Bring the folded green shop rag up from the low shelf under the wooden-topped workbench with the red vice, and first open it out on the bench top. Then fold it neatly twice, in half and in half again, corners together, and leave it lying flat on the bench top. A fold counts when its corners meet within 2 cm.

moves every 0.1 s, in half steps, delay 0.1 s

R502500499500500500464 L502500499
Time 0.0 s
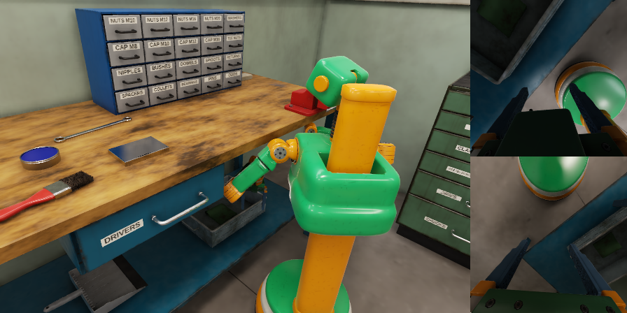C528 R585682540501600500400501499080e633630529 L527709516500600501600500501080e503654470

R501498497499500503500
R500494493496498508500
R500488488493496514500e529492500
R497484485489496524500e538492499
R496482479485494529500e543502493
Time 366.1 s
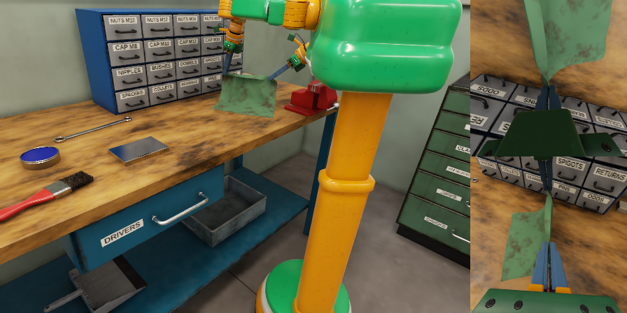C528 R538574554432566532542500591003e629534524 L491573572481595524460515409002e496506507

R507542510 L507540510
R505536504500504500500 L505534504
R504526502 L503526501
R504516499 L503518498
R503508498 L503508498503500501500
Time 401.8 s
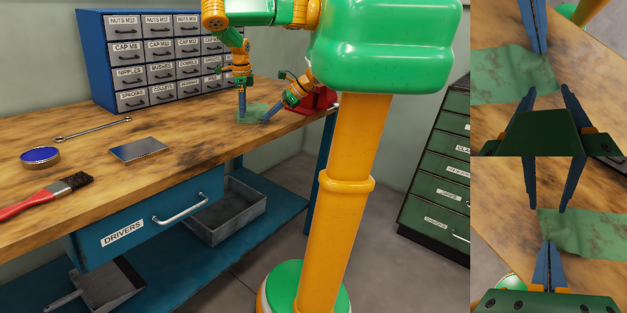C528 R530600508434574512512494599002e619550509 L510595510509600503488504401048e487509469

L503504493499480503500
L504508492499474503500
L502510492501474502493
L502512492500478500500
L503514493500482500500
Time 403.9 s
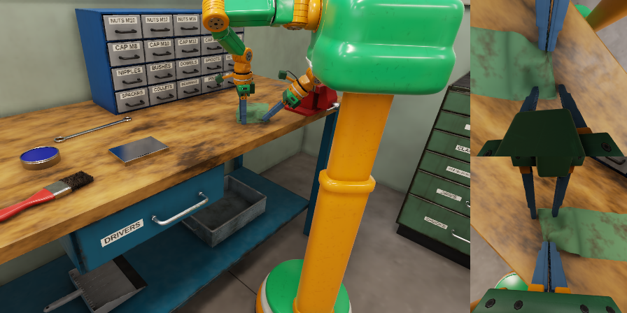C528 R530600508434574512512494599002e619550509 L510601509506600506513505401038e486510472

hold
hold
L502506499500498500500
hold
L501504497501500502500
hold
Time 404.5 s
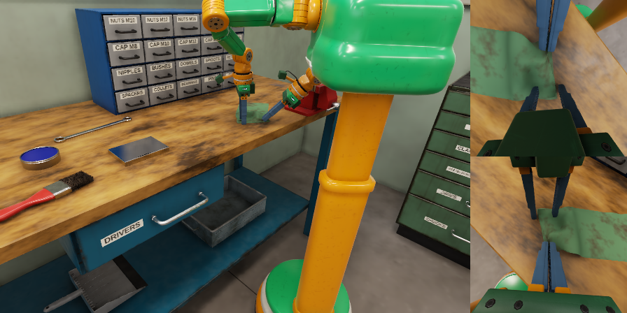C528 R530600508434574512512494599002e619550509 L510601509506600506514506401038e486510471

L502506499500500500500
hold
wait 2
R502500499
hold
L502504499502500499494
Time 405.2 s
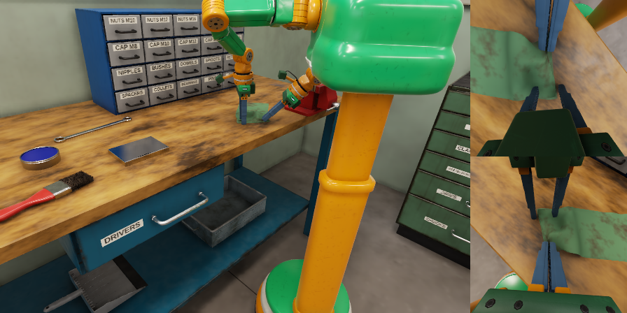C528 R530600508434574512512494599002e619550509 L510601509505600507513506401038e486510471

hold
L501506502500500500489
L502506506500500500500
L501504509500500500492
L499506510
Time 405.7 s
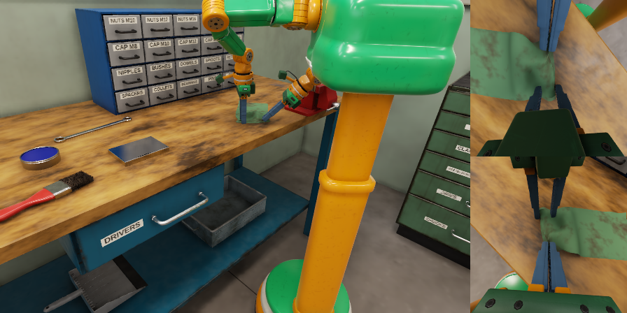C528 R530600508434574513512494599002e619550509 L510601509505600508513507401020e486510471

L500506507502500499494
L500506507
L499506506503500501493
L498504508501500502493
L498506508500500500500
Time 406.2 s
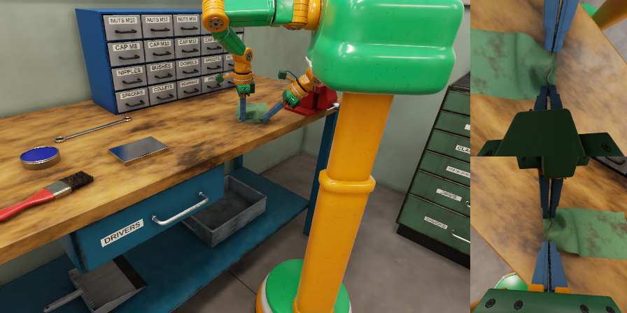C528 R530600508434574513512494599002e619550509 L510601511505599509513509401005e486510472

L498506508
L498506508
L499504506
hold
hold
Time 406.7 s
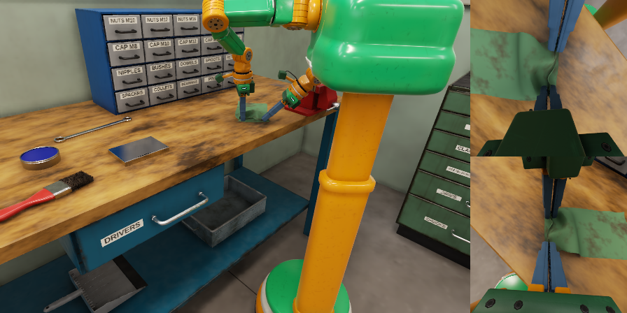C528 R530600508434574513512494599002e619550509 L510601512506599509513508401005e486510473

hold
L498502501503500501509
L500498500503500501523
R504498499 L501494494502502499500
R502494499 L502490489502506499514
R501490497 L503482486503508498500
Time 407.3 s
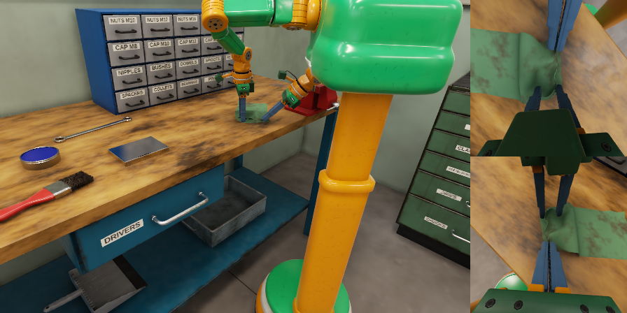C528 R530600508434574512512494599002e619550509 L510600512506599510512509401028e486510471

R501484497 L505474485505508497508
R501480497 L505470485506510494500
R501478497 L504470488506510494500
R499476498 L503474493504508495500
R499476498 L502482496502508496500
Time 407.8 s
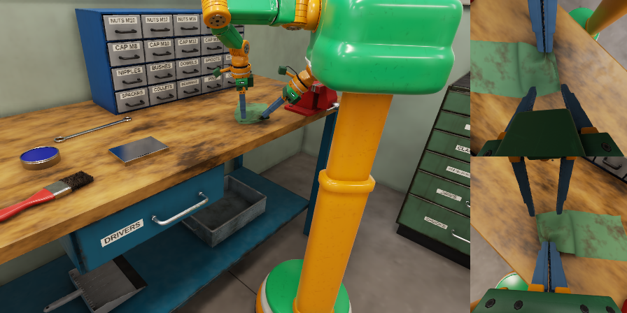C528 R530596508434574512512494599002e619549510 L510593509511598514504513401048e488506462

R500482500 L503490498
R502490499
R502496499
R502498499
hold
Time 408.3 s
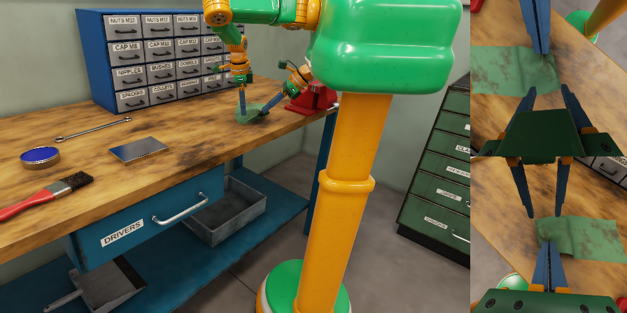C528 R529592508434574512512494599002e618548511 L510591509513598514501514401048e489505459

hold
hold
R502498499 L505500497504500499514
R502496499 L508498497511498498500
R501492497 L511498495518496498500
R499488498 L516496495524498496500e519494452
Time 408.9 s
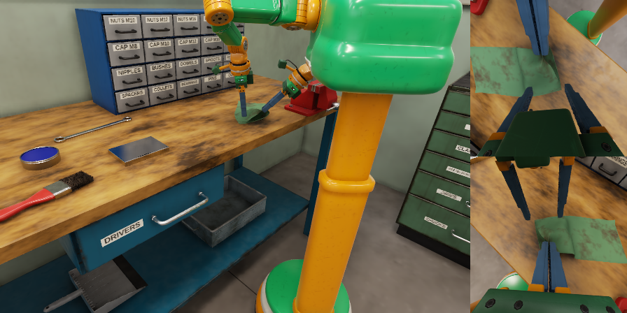C528 R529591509434575512512494599002e618548511 L511591509514597520502520402062e489505457

R498488497 L518496495527498494500
R498488497 L519498497528496496508
R499490498 L519502497528496496500
R500492500 L521504498527498497500
R500494500 L521508498525498498500
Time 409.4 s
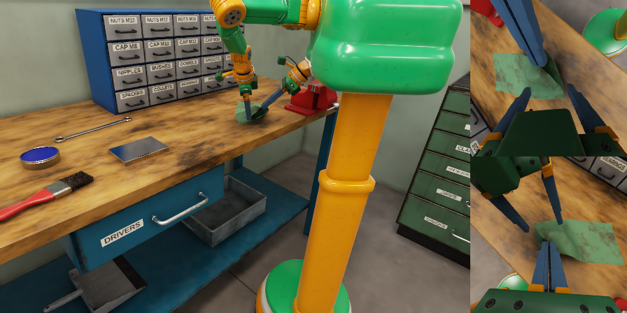C528 R528588508434575513512494599002e617547512 L515591508516588544506544410070e496504445

R502494499 L519510500522498497500
R502496499 L511510502516498499500e503508493
L512506500509500499500e485492517
L513502498505502497500e487490516
hold
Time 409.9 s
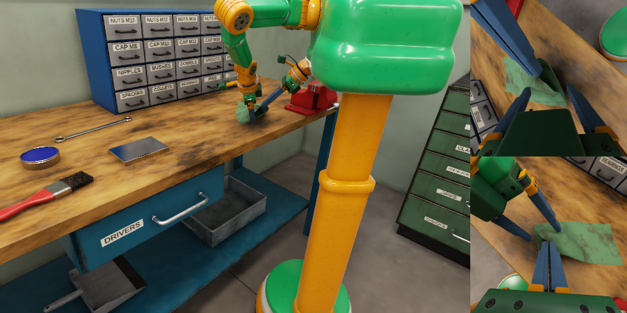C528 R528587508434574513512494599002e617546512 L519593508517580558508557419070e499508440

hold
L502500499
hold
L502504499498500501500e488496518
L504506502497500502500e477494534
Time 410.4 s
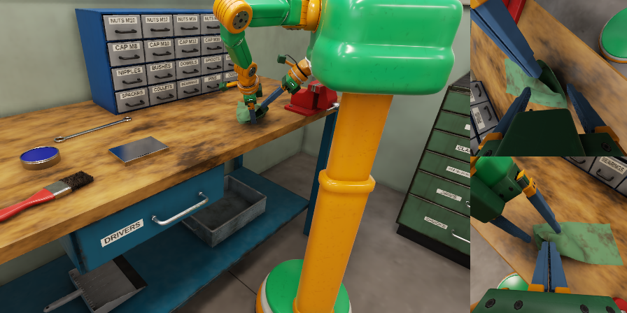C528 R528587508434574513512494599002e617546512 L519593508517580558508558419070e498507441

L503506508498498504500e471490543
L504502517502496503500e471494548
L504498521505496504500e476498544
R504500499 L500498519507494503500e484500530
R506504498 L494498513
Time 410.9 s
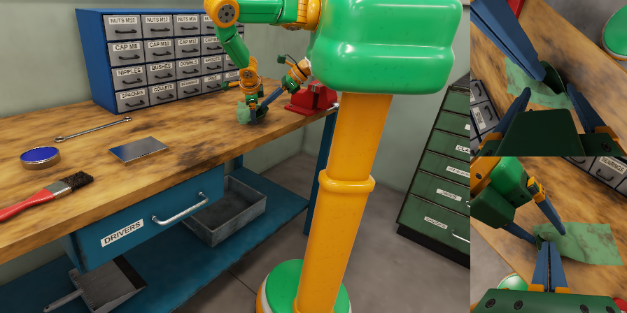C528 R528587509434574513512494599002e617546512 L519593512513579559508559419070e492506452

R506506498 L488498508501498502500
R505510497 L485498503
R505514497 L486498500
R506512498 L487498499
R504508499 L492498498
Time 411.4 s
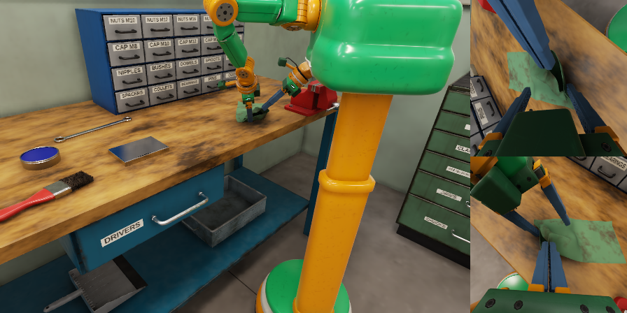C528 R529590508434574513512494599002e618547512 L515593513512579560509560420070e491505453

L497500499
hold
hold
L502498499
hold
hold
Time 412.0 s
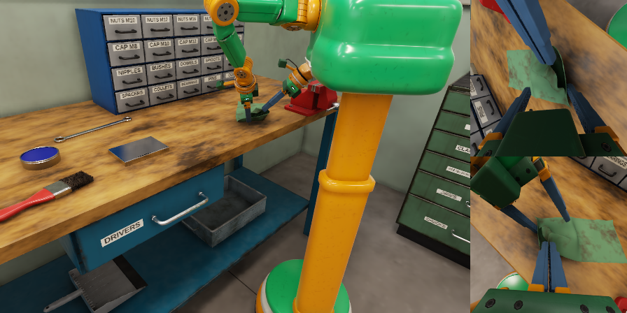C528 R529591508434574512512494599002e618548511 L514593513512579560509560420070e491504453

L497504499493500500490
L496508501487500499480
L498510501482500498500
L497512499477500498490
L499512496477498498500
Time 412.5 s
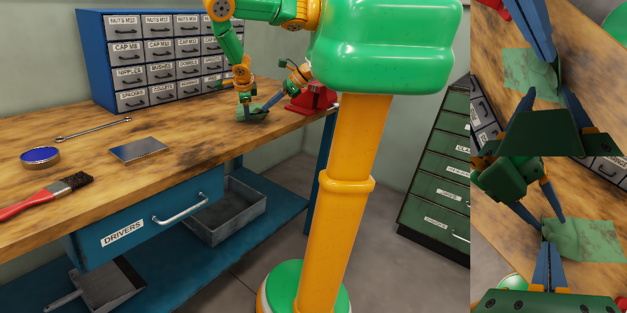C528 R529590508434574513512494599002e618548511 L513594513513584553509553415050e489502459

R503500498 L500510493479498497490
L502508492482500498500
L503506491486500500490
L502504489493500500500
L504504488497500499490
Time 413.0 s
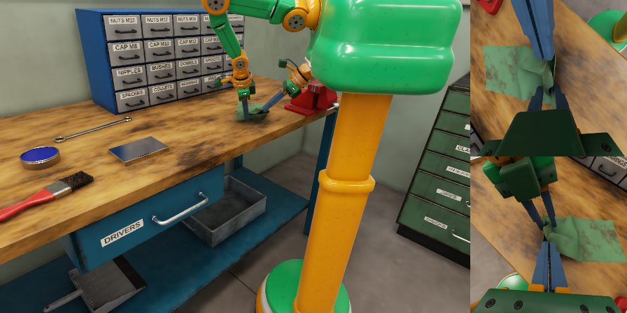C528 R529591508434574513512494599002e618548511 L513597512515592537511535407020e487499470

L504502488500500500490
L502502489500500500504
L503502491
L503502493
hold
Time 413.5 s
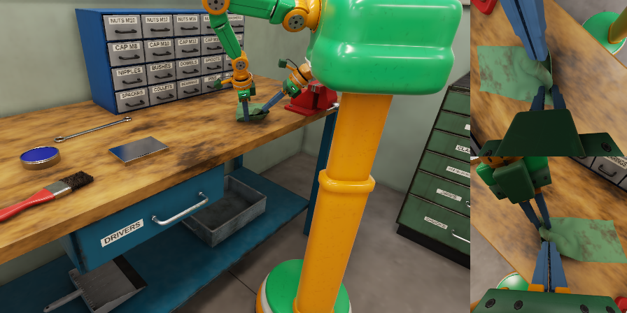C528 R529591508434574512512494599002e618548511 L513598509515592536511534407014e487499469

hold
hold
hold
L502500499501500502497
L502500499501500502496
hold
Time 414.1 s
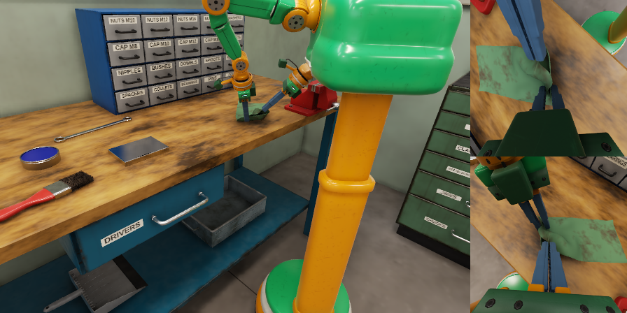C528 R529591508434574512512494599002e618548511 L513598509515592536510534407009e487499469

L503500498500500500497
hold
hold
L501500497
L496500498
L494500499500500500496
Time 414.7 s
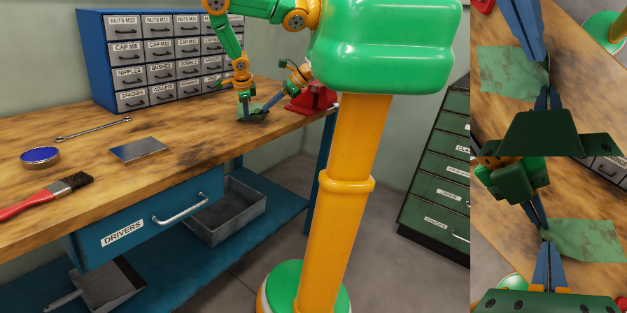C528 R529591508434574512512494599002e618548511 L513598509515592536511535407005e487499469

L493500497
L491502497
L491504497498500501509
L488504496
L488504496
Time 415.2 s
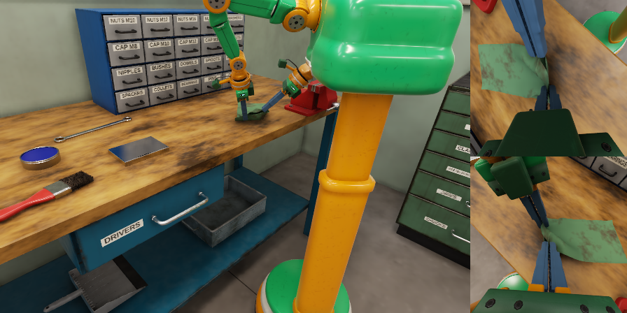C528 R529591508434574512512494599002e618548511 L512598509516592536511535407004e487498468

L491502497499498503509
hold
hold
hold
L499502498499500503490
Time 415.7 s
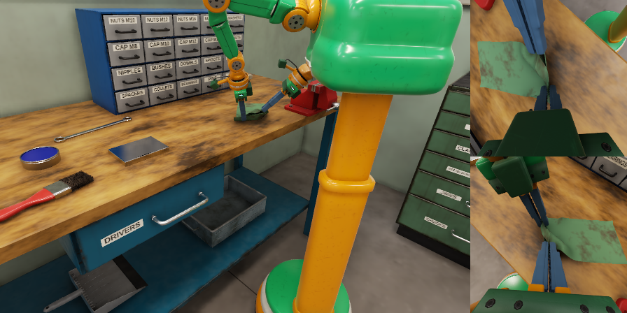C528 R529591508434574512512494599002e618548511 L510598509516592536511534407005e488498468

L501502497499500503510
hold
L502502496
hold
L499500496
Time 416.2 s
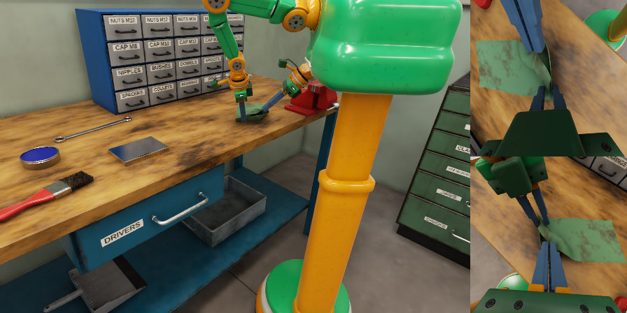C528 R529591508434574512512494599002e618548511 L510598509515592536511534407015e488498468

hold
hold
hold
R503504498
R504510499
R506516498
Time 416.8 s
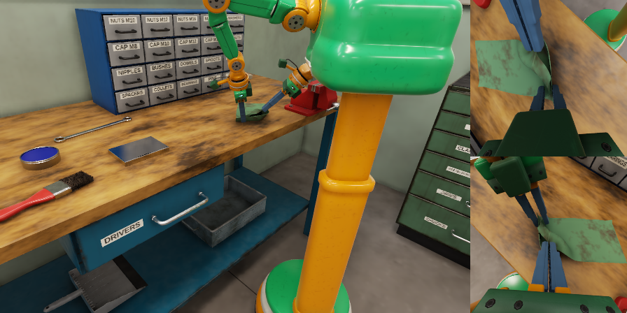C528 R529591508434574513512494599002e618548511 L510598508515592536511534407015e488498468

R506520498
R506516498
R505510497
R503506498
hold
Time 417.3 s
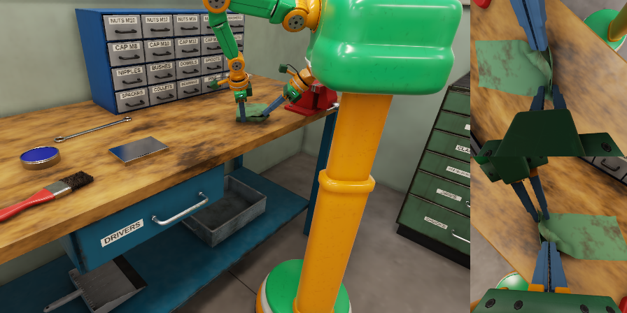C528 R530595508434574512512494599002e619549510 L510598508515592536511534407015e488498468

hold
hold
L503496498500500500510
L502492496500500500522
R502502499 L498486494497500499500
R502506499 L496480491493502500509
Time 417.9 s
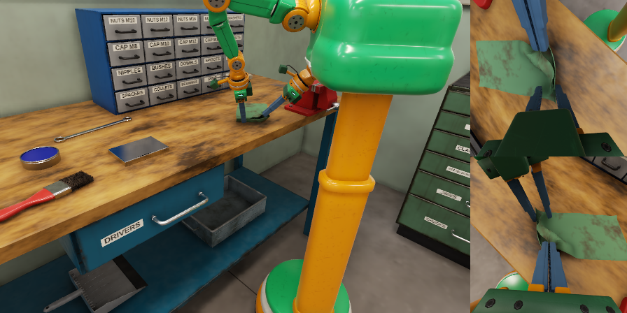C528 R530595508434574512512494599002e619549510 L510598508515592535511534407036e488497468

R502508499 L497474492488502503500
R502510499 L498472494483502504500
R502510499 L499472496481504503500
R502508499 L502478499482504502500
R502504499 L504488499489502502500
